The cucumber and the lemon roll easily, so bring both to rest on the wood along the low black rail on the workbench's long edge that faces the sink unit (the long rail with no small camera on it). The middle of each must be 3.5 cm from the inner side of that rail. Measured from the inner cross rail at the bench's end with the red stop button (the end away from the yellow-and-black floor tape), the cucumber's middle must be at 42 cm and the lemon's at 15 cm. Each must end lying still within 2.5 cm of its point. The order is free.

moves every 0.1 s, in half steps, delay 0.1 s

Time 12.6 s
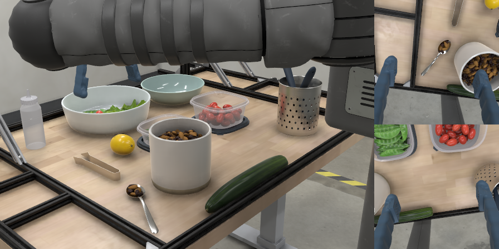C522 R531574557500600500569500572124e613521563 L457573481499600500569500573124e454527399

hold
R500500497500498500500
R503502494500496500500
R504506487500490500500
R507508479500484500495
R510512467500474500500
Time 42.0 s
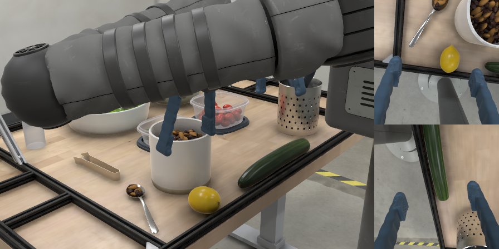C522 R555590524513599488429517568099e624539563 L496593458487598512569500572111e454541384

hold
L500500500
hold
hold
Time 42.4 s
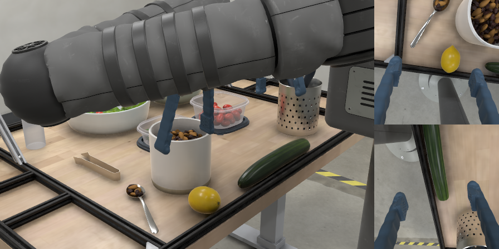C522 R555591524513599488429517568099e624539563 L496592458487598512569501572111e454540384

hold
hold
hold
hold
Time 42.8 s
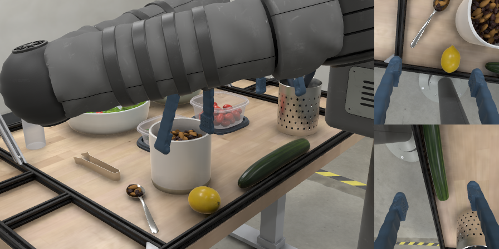C522 R555591524513599488429517568099e624539563 L496592457487598512569501573111e454540384

hold
hold
hold
hold
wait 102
done
